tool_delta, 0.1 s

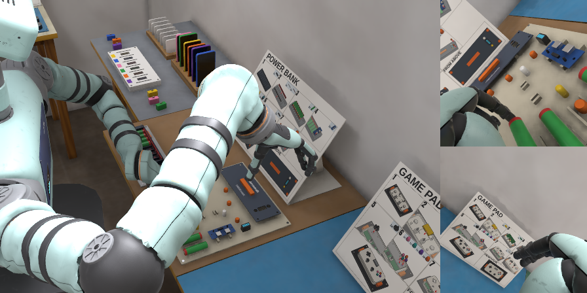R 111 575 640, 0 100 0, 97 0 24, 81, tips 13 -10 103, 18 89 104, 3 89 105. L -90 1029 996, 0 100 0, -90 0 -44, 40, tips 13 -3 105, 13 -75 106, 5 -36 54. Base. Camera 1064, 1 63 77, 100 -2 0

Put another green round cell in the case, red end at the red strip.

R500500500 L471500476500500500485t501486500i501513500m500500499 B500500500
